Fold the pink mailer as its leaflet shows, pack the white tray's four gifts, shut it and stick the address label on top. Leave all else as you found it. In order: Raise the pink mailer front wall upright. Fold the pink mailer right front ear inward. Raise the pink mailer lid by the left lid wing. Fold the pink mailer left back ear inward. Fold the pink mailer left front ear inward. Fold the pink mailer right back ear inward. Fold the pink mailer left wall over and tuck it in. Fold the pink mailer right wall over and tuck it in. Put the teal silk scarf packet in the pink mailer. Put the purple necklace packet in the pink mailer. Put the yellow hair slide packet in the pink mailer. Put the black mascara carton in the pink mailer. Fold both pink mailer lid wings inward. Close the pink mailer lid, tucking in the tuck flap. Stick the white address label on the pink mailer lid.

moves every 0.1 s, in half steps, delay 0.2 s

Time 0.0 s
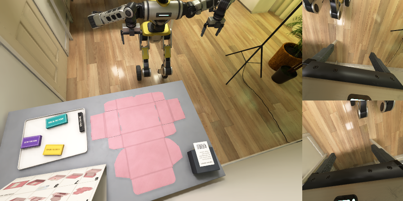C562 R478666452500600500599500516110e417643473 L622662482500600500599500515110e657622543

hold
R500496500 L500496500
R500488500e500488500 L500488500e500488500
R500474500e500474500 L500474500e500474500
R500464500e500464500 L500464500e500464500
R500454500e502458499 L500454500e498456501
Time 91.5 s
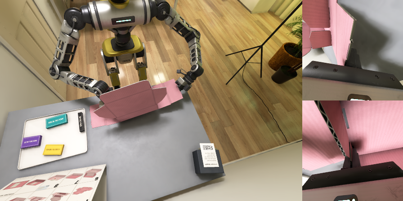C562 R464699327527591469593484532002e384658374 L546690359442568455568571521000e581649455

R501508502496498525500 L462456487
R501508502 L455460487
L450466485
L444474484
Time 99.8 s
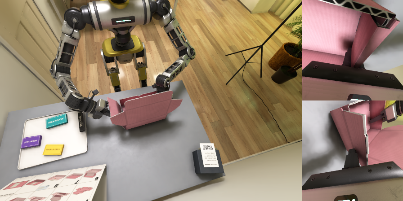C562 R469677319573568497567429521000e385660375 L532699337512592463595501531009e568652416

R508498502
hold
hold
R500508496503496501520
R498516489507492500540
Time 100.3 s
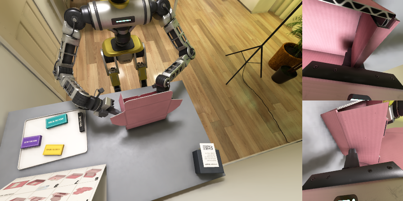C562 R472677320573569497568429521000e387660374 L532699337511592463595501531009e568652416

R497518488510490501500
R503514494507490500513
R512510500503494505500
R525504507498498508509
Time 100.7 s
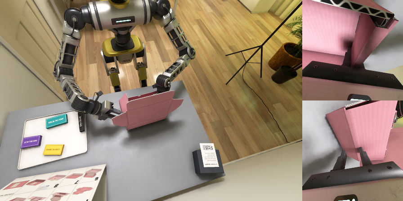C562 R471680317572570504567429522048e389659371 L533699337511592463595501532010e568652416

R532502512496500509500
R532504512495500512500
R520508507494500522500
R512510505492500530500
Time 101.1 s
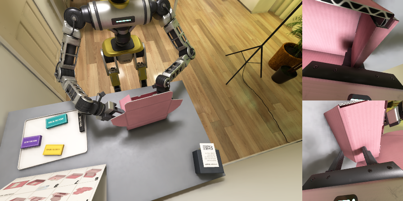C562 R476681319567574504571434524057e393658368 L533699337513592463595499532009e568652416

R506512503489500534500
R503512501489500534500
R503514501489500534500
R502516499489500534500
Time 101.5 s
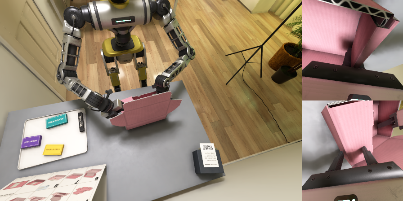C562 R478682320549587499584453528058e398655363 L532699337513592463595500531009e568652416

R502518499489500534500
R502520499488500532497
R499526498486500531500
R496530498481502527494
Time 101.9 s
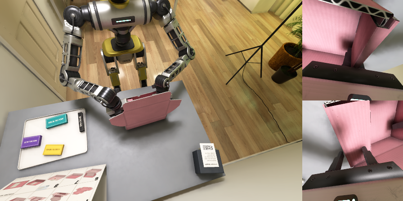C562 R479686320526596491592478531056e405653359 L532699337512592463595500531009e568652416

R495534499478502517500
R493538500479500508489
R488538495479500500500
R489540497481500495490
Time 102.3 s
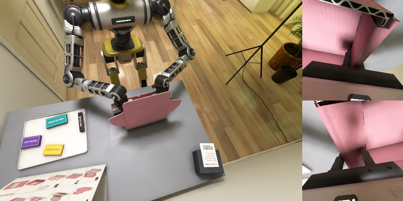C562 R478691319509597476595499531039e407654360 L532699337513592463595499531009e568652416

R481526495486500496470
R479518496
R480520498501500502500
R486524499
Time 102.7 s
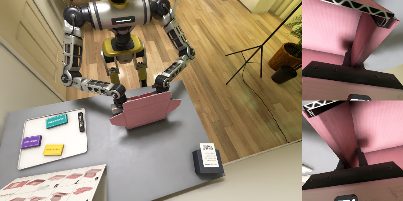C562 R476696318513593464595499532023e401656363 L532699337512592463595500531009e568652416

R497528502502500503497
R497530502
R497536502
R495542503
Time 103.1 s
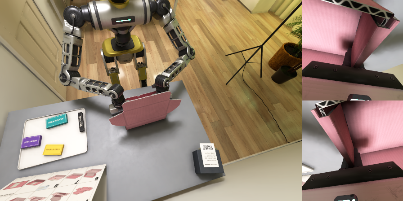C562 R474696317512593464595500532009e401656363 L532698337513592463595499531009e568652415

R495546503
R495546503
hold
R495536503
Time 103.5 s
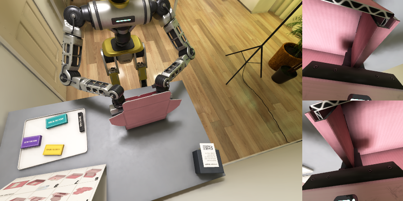C562 R474699317513592464595500532009e401657364 L532699338513592463595500531009e568652416

hold
hold
R497520499503500501519 L499500498498500501519
R500500500500500500500 L499492503500500500500
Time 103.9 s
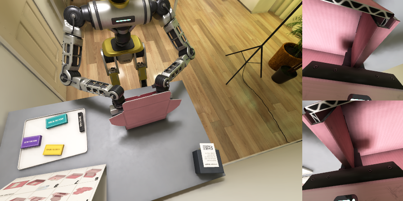C562 R474699317512592464595500532009e401657364 L532699338513592463595500531009e568652416

R498462508 L496460516e514484501
R494426522 L494428529e522476501
R489410534 L490414536e520476498
R482416533503500501509e487476482 L492418535500502500500e517476497
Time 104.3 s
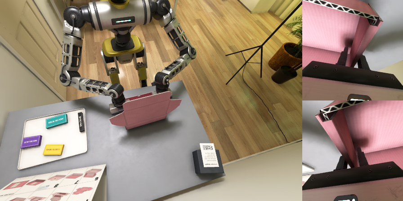C562 R474691320512592464595500532028e400655362 L531690341512592463595500531028e571649416

R461434516508500502500 L507430533502510499500
R436458497514500504514 L524444530501518497505
R415476484520500507500 L538456526501526495500
R405486479521502509506 L549466525501534495503
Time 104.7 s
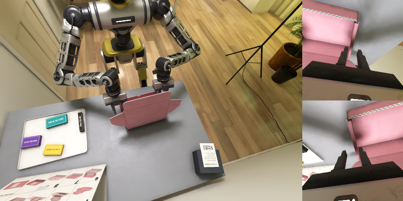C562 R465677324511594469595499532051e394650360 L532674348510592462597499524028e576643418

R410496480516512504500 L553470525502536496500
R420502489513522502504 L552470526502536496500
R429506493509530499500 L552468523501536495500
R437508495506534499504 L553470520501536495500
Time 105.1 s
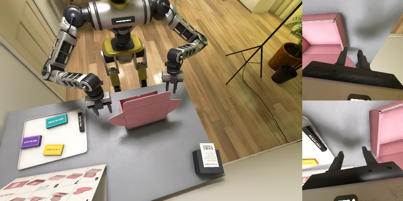C562 R445675320506598481597499523061e382645362 L543667354503592461600495497031e586635429

R438508496506536499500 L553470520500536496500
R438508496505538497503 L548470519501532497500
R438508496503538498500 L529482514501520497505
R438508496504536500504
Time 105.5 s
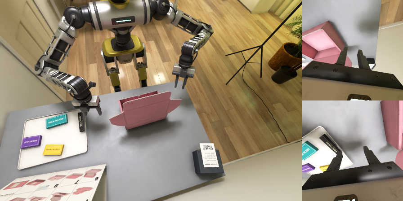C562 R431677319503599484600496496068e374644368 L555660359496592462595492471031e592627440

R438508496506536499500
R438508496505536497504 L499502498500500500497
R440508495505536497500
R440508495506536499503 L500500500
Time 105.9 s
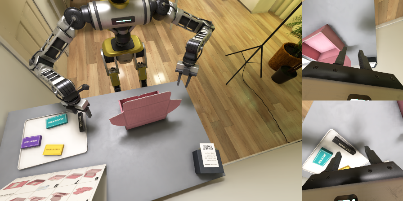C562 R417678318500599488595496468076e366642373 L556659359495592462594491468033e592626441

R440508495504536500500
R442506496503536498504e473480518
R441506497505536497500
R438506496505536497503
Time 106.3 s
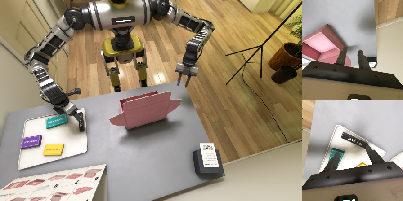C562 R404680317499600491582496443083e361638377 L556659359495592462594491468033e592626441

R438508496506536499500
R441512497504536500500
R441516497503536498500
R442520499505536497500
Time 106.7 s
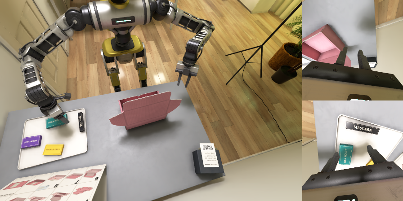C562 R390682316499600496563497422086e356635381 L556659359495592462594491468033e592626441

R441520497506536499500
R442520496504534500500
R464512498502520499500
hold
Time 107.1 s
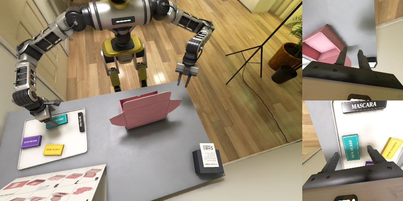C562 R377686316500600500539500408086e354634384 L556659359495592462594491468033e592626441

hold
R500500500501500502500
hold
hold
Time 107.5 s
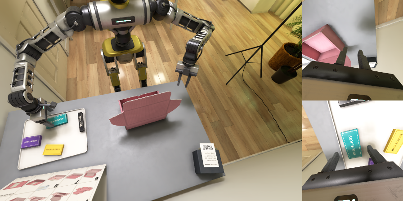C562 R376687316500600500536500407086e354634384 L556659359495592462594491468033e592626441

hold
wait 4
R497526499
R496552500497502499500
R497558499
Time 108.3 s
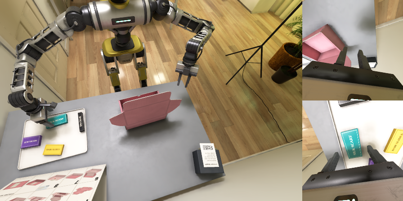C562 R376689315500600500536500407086e354634384 L556659359495592462594491468033e592626441

R499546498500500500500
R502526499
R500508500
hold
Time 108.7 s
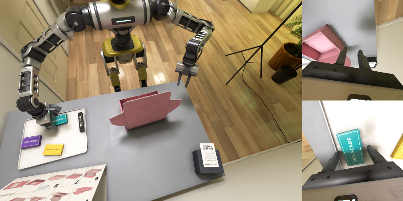C562 R375699315500600500536500407086e356639385 L556659359495592462594491468033e592626441

R500500500500500500476
hold
hold
hold
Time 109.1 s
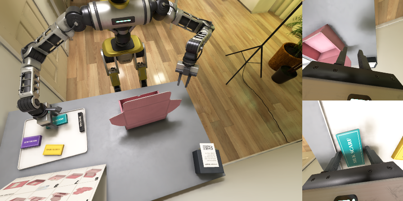C562 R375699315500600500536500407062e356639385 L556659359495592462594491468033e592626441

R500500500500500500460
R500500500500500500460
R500500500500500500490
R500500500500500500490
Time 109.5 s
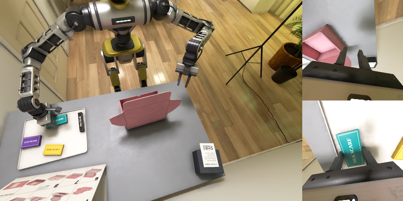C562 R375699315500600500536500407055e356639385 L556659359495592462594491468033e592626441

R500500500500500500490
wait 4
R512472500500494500500
R526444501498486501500
R540436502498476501500
R554448506500468500500
R560466505498464501500
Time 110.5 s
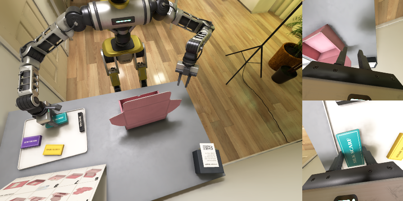C562 R379691315500600499543499410055e355636384 L556659359495592462594491468033e592626441

R561482502498464501500
R561488502500464500500
R560488505500464500500
R559488506497466499500
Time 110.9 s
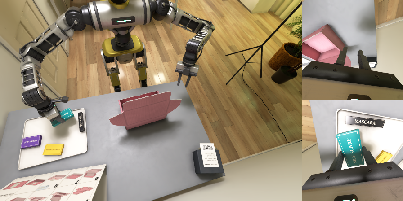C562 R392684316499600498566499425055e359637380 L556659359495592462594491468033e592626441

R558490504497466499500
R559492503498464501500
R560492505498464501500
R560490505498464501500
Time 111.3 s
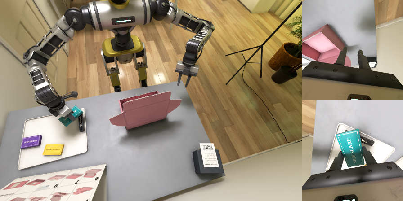C562 R405682317500600497584498445055e363640375 L556659359495592462594491468033e592626441

R561490502500464500500
R561492502500466500500e524494470
R559492503498466501500e522488471
R559490506497464499500e529498474
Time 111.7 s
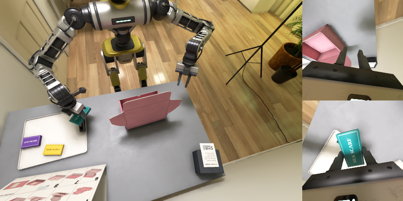C562 R419680318500600496596499471055e370642369 L556659359495592462594491468033e592626441

R561490506497464499500e529498474
R560490505498464501500e529490470
R560490505498464501500e533492469
R559490506500466500500e535494473
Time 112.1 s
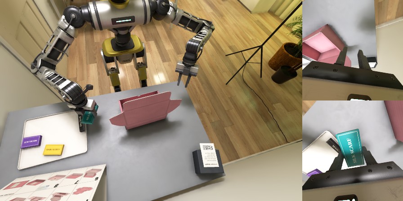C562 R433678319501600494600499498055e376640363 L556659359495592462594491468033e592626441

R560490505500466500500e534486471
R567492505500470500500e543490471
R576494507500478500500e556498470
R586498513503488501500e566492467
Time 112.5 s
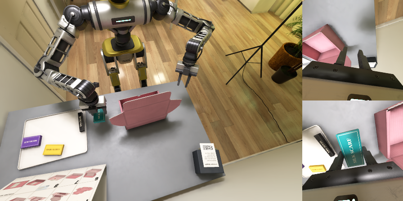C562 R446676320502600494597500524055e385638356 L556659359495592462594491468033e592626441

R596500519505496501500e574482464
R603498522505500501500e583480468
R604500523505500501500e591490478
R599510524
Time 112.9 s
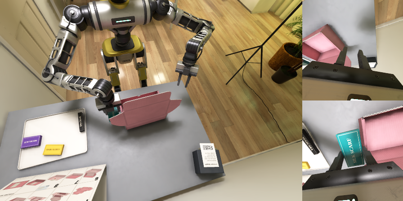C562 R466675324501600497595500532055e402635349 L556659359496592462594491468033e592626441

R588522521502500499500
R563542517
R539564512
R516578504500500500500
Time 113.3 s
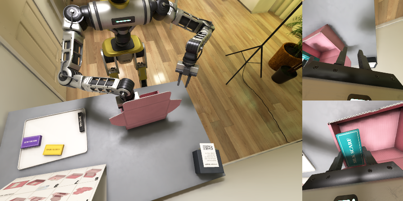C562 R487679328500600500595500532055e419637348 L556659359495592462594491468033e592626441

R504578500
R499562498
R500540500500500500514
R501520502
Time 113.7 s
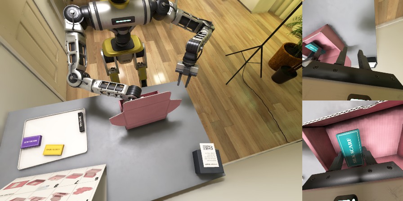C562 R490695329500600500595500532055e421643352 L556659359495592462594491468033e592626441

hold
hold
hold
hold
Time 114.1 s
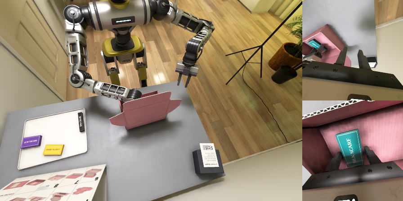C562 R490699330500600500595500532069e422644352 L556659359495592462594491468033e592626441

R500456500
R498414501499500498500e491466480
R481404504491500496500
R460414507485500495505
R434440497486500496500 L500500500
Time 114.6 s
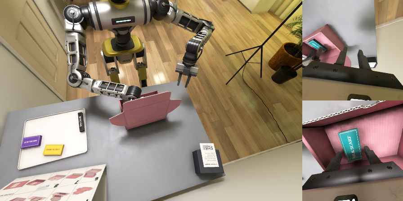C562 R490687330501600498595500532069e418639349 L556659359495592462594491468033e592626441

R411468482493500500500
R399488473
R394496469500500500500
R395500470
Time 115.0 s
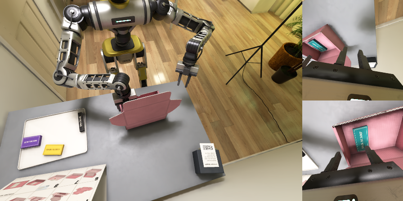C562 R474675328503599490595500532074e400636349 L556659359495592462594491468033e592626442

R398500471500502500503e414478527
R406500473500514500500
R416504474501526502500
R425508474501532502500
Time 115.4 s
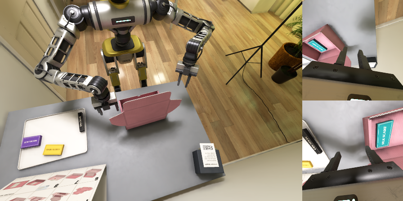C562 R451675321504599489595500530077e381632355 L556659359495592462594491468033e592626442

R428508472498536501500
R428506472498538501500
R428504472500538500505
R429504474500536500500
